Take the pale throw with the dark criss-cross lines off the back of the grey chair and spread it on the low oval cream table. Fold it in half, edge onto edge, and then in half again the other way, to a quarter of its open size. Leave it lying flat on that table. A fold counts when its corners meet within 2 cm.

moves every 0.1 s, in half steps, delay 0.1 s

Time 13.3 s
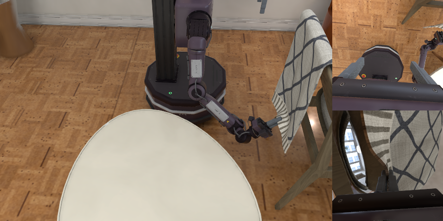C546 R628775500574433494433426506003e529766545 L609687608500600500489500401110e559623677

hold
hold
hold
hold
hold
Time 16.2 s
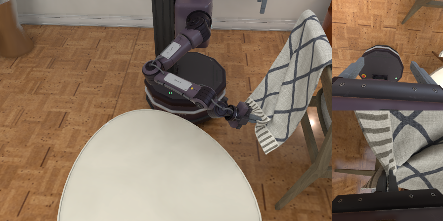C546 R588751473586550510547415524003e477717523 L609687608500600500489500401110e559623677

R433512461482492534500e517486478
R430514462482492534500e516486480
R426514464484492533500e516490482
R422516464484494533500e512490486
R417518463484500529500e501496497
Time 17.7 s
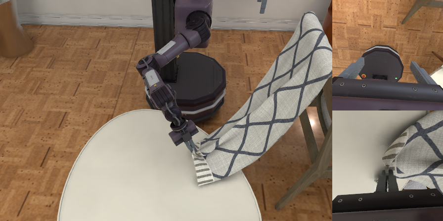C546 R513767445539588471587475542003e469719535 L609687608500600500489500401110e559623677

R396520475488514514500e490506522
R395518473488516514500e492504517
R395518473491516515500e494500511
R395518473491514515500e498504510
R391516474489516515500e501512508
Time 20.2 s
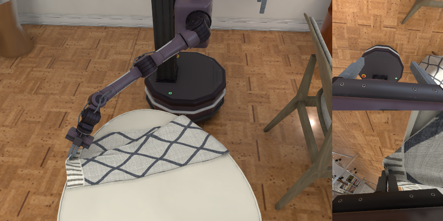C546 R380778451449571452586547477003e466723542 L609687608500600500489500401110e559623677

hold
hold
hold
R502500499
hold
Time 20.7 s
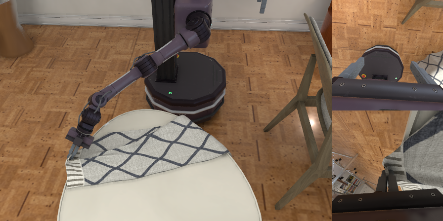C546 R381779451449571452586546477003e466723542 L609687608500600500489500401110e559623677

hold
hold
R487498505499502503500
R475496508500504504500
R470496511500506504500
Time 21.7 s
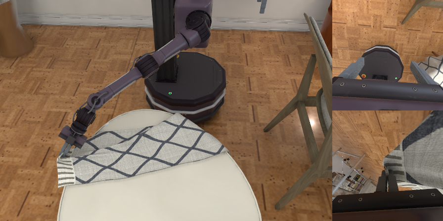C546 R369777454441567455581552471003e469716533 L609687608500600500489500401110e559623677

R500508504e505496487
Re502498495
hold
hold
hold
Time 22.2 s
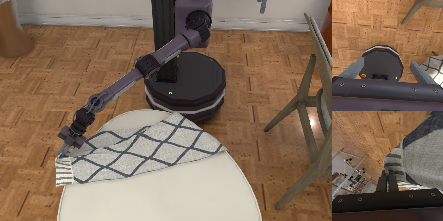C546 R369779454441567455580552471003e469715531 L609687608500600500489500401110e559623677

hold
hold
R501496502
hold
hold
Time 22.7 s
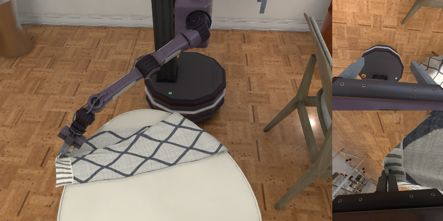C546 R369778454441567455580552471003e469715531 L609687608500600500489500401110e559623677

hold
hold
hold
hold
hold
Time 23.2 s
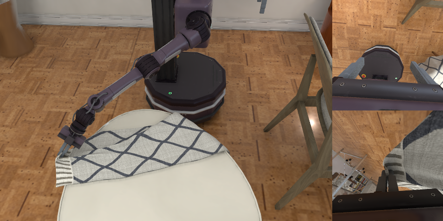C546 R369779454441567455580552471003e469715531 L609687608500600500489500401110e559623677

hold
hold
hold
hold
hold
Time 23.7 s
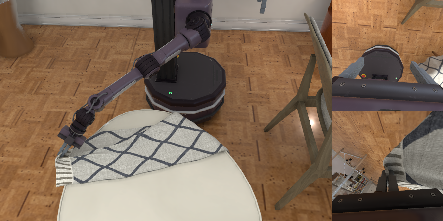C546 R369779454441567455580552471003e469715531 L609687608500600500489500401110e559623677

hold
hold
hold
hold
hold
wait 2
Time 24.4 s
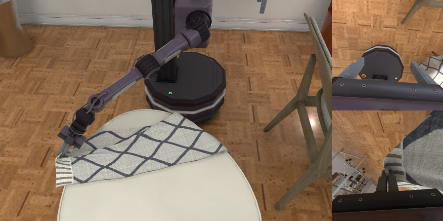C546 R369779454441567455580552471003e469715531 L609687608500600500489500401110e559623677

hold
hold
R501494502500500500510e499514507
R501492502500500500523e497522514
R499492503e498516512
R501492502500500500535e501510506
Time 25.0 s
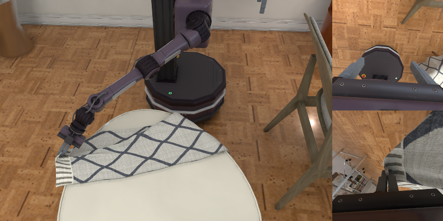C546 R369778455441567455580552471003e469718534 L609687608500600500489500401110e559623677

R501492502
R501486502
R505468507
R514450512e488542553
R521438515
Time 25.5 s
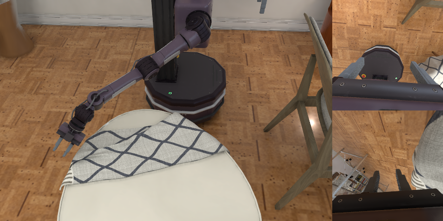C546 R370771456441567456580552471038e467725541 L609687608500600500489500401110e559623677

R526428515
R527420517
R528414519
R521438513
R507474506
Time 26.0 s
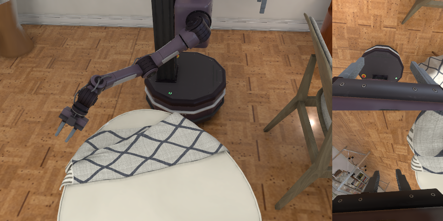C546 R377751460441567456580552471038e466730550 L609687608500600500489500401110e559623677

hold
hold
hold
hold
hold
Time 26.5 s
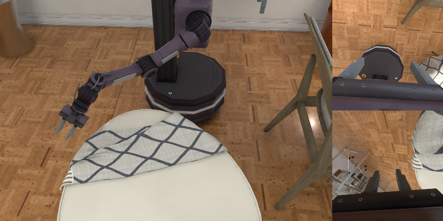C546 R377751460441567456581552471038e466730550 L609687608500600500489500401110e559623677

hold
hold
hold
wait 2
R502498499498500501500
R501498497
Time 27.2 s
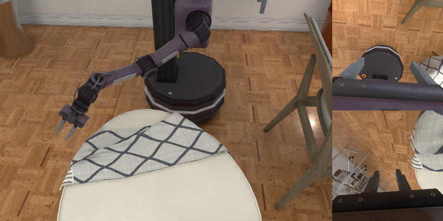C546 R377751460441567455580552471038e466730550 L609687608500600500489500401110e559623677

R498500496496498500500
R498498494494498501500
R499500494494498502500
R499500492494496502500
R498500490492496501500e498498505
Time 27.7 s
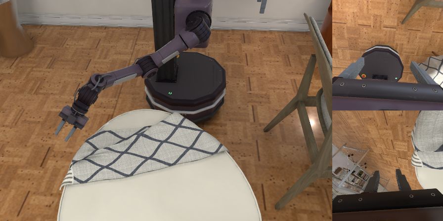C546 R377751458441564451581552471038e466730550 L609687608500600500489500401110e559623677

R497500488490496502500e498498505
R497500488488496503500e499500507
R499500487486496502500e499502507
R499498487486494502500e499502507
R500500485486492504500e500502504
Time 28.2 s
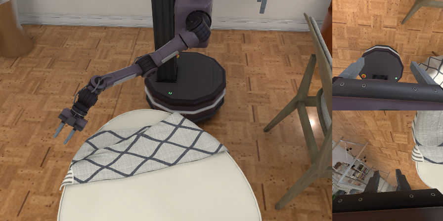C546 R376752454442557441581549468038e466730552 L609687608500600500489500401110e559623677

R499500483484492503500e502504504
R502498484482492503500e499504507
R503496486482492503500e498504510
R503496486480490504500e499502507
R505494485480488504500e501502506
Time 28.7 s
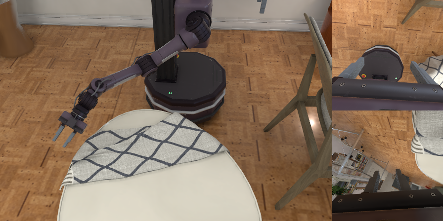C546 R376752449446544428582547467038e466731554 L609687608500600500489500401110e559623677

R508492483480488504500e499502507
R512490482479486507500e499502509
R516484482477484508500e501504508
R522478480476482510500e501504506
R532472473475480513500e500502504
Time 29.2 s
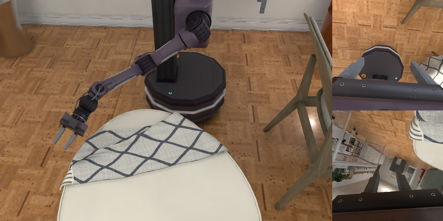C546 R380749444455524414584545470038e465732556 L609687608500600500489500401110e559623677

R542462467475478517500e501500502
R557452461473474524500e502500499
R577442452471468530500e502500495
R604430443470464537500e502498488
R638418437468458546500e502496484
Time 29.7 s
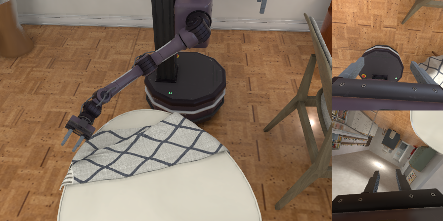C546 R399735431480491402578559479038e465732556 L609687608500600500489500401110e559623677

R677410436462452555500e503494477
R717410443458448559500e505492470
R756420459452442562500e507488465
R787444485450436560500e508488457
R797480515452430555500e514488451
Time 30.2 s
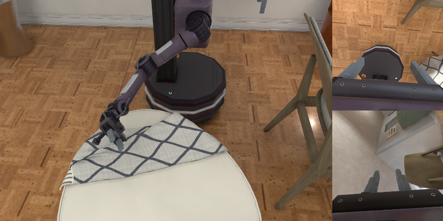C546 R463714418544459420545587480038e467729548 L609687608500600500489500401110e559623677

R792522537463422546500
R773568545488416533500
R731602537523418523500
R675612524552428519500
R625606512569444519500
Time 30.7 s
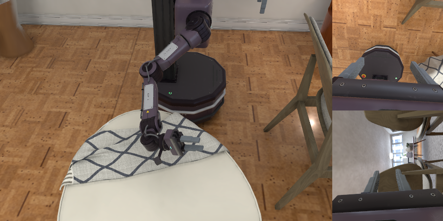C546 R531733427594477476526596510038e475724528 L609687608500600500489500401110e559623677

R589590506576460520500
R568574506574470521500e555470435
R556560509575476523500e560468437
R548544510573482523500e561468444
R546534511573486528500e565464449
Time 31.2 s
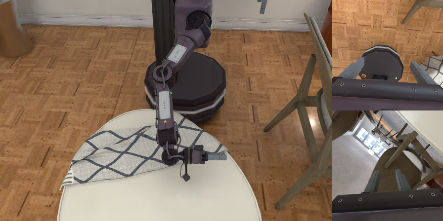C546 R551754429600504498499565576038e491716511 L609687608500600500489500401110e559623677

R550522511574490532500e573462452
R558516514573496539500e581460455
R567518519567500550500e587458459
R574524527560502564500e590454466
R577532537546500578500e594450475
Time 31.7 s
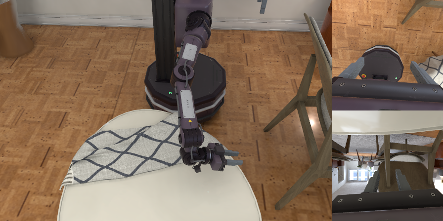C546 R568761434589542515484499599038e513705500 L609687608500600500489500401110e559623677

R562538543527496589500
R538536538503488594500
R514526527483478594500e584440499
R496510510469468585500e570438505
R480494500464462569500e557442511
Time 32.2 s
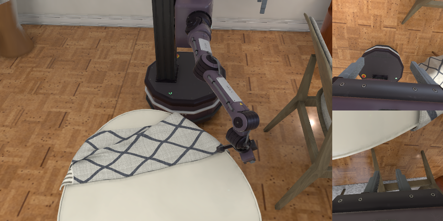C546 R577769441525595519481486597038e535689498 L609687608500600500489500401110e558623677

R472494501472460553500e541454511
R465502509484462539500e530466509
R457504516495466530500e524468510
R448506522503470527500e515468511
R435506525506476525500e513472510
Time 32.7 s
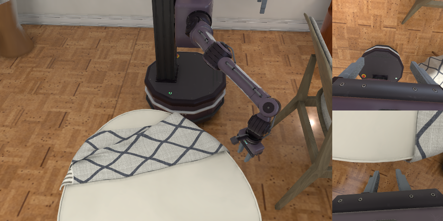C546 R567770443483598507453486587038e543678501 L609687608500600500489500401110e559623677

R425502528510480524500e510474509
R417496529512482523500e508472509
R410490527514486522500e509472511
R401484529514492522500e509472511
R396478531514496522500e505474511
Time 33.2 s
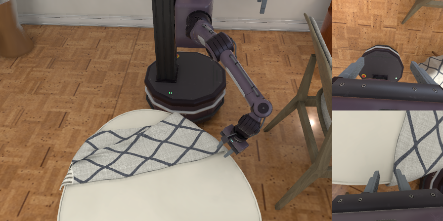C546 R543769450460591514446464576038e544670504 L609687608500600500489500401110e559623677

R393472535516498522500e503474512
R392466537517500519500e503474512
R392460542516504517500e501474513
R393458545515506515500e499474513
R395454549514508513500e498476510
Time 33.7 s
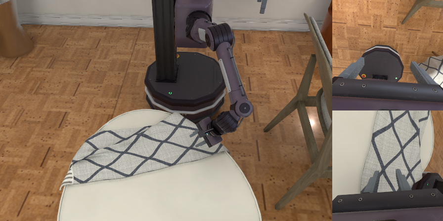C546 R513760461446579528455445570038e542661507 L609687608500600500489500401110e559623677

R400452551514510512500e497476512
R409456552514508507500e497476514
R420462547513500501500e499472518
R441474529511490491500e500470520
R470492511506482482500e499474518
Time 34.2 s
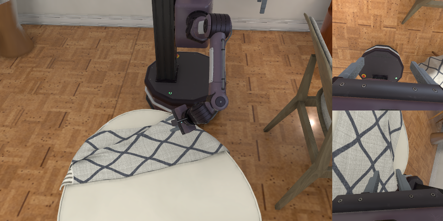C546 R490749473445574539458435563038e541652513 L609687608500600500489500401110e559623677

R496508495502476480500e501478517
R515516485500474478500e502482514
R529518477496472476500e501484513
R537520475494472476500e501486513
R545520479494474476500e503488512
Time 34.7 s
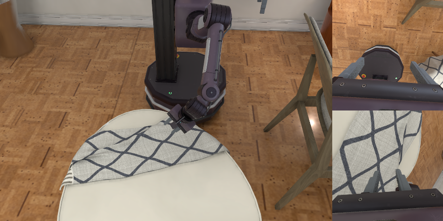C546 R495754469453585525431447549038e541647517 L609687608500600500489500401110e559623677

R550518479494476475500e500488511
R550514481494476476500e500488511
R553510482494478476500e499490509
R555510486494480476500e499490509
R553508491493482479500e501492508
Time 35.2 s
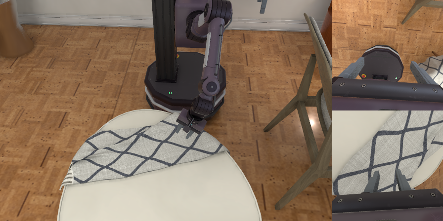C546 R510758463470595512412467534038e542643520 L609687608500600500489500401110e559623677

R551504492494484481500e501492508
R550502494496484480500e499494507
R546502496496484480500e499494507
R542498497495488483500e501494506
R539496499496490484500e500494504
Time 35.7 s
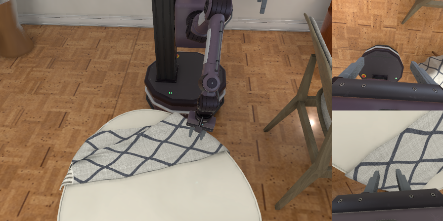C546 R523759461486599504403485521038e542641523 L609687608500600500489500401110e559623677

R537498500496490486500e499496503
R533498501497490488500e499498503
R529496503497492488500e500498504
R523494503498494490500e501498502
R518494501499496492500
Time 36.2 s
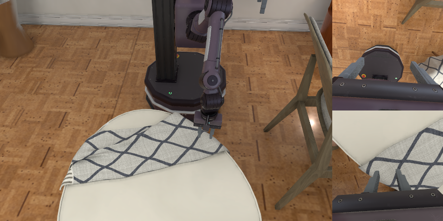C546 R532759461497600501401497513038e542640524 L609687608500600500489500401110e559623677

R513496501499496494500
R510498502
R505498502499498498500
hold
hold
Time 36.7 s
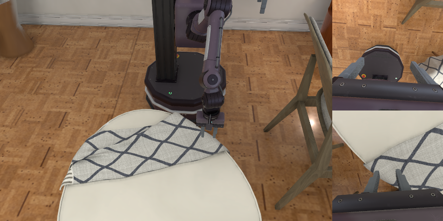C546 R535758462500600500401500511038e541639525 L609687608500600500489500401110e559623677

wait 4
R498498501
hold
hold
R499532503499500498488e505520481
R499564503499502498476
R499574503
R501566502498500501475
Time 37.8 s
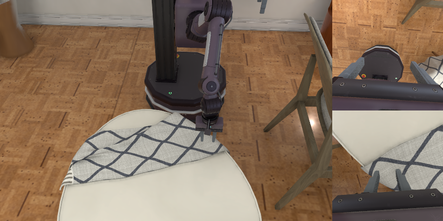C546 R534770462500600500401500512035e542645519 L609687608500600500489500401110e559623677

R499554503
R499542503
R499534503
R500530500
R500516500
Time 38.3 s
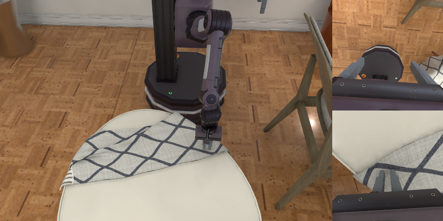C546 R534782462500600500401500511013e541652512 L609687608500600500489500401110e559623677

hold
hold
hold
R498508501
R498514501
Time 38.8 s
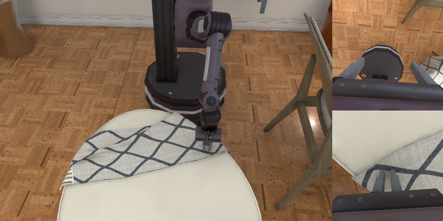C546 R534784462500600499401500511013e541653512 L609687608500600500489500401110e559623677

R501510502
R501502502
hold
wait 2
Re490504496
Re470500495
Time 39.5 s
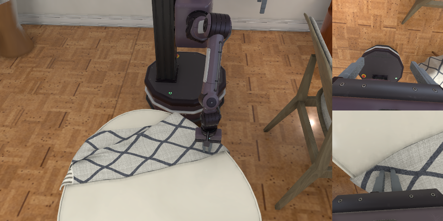C546 R534785462500600499401500511013e540654511 L609687608500600500489500401110e559623677

Re456500495
Re452502494
Re452504494
Re454508494
Re455510495
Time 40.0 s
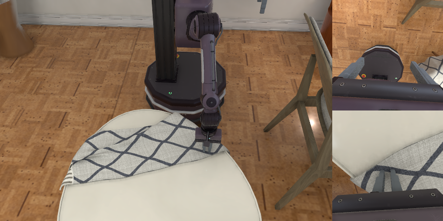C546 R534785462500600500401500511013e527653511 L609687608500600500489500401110e559623677

Re455514495
Re455516495
Re456518495
Re458520494
Re459522496
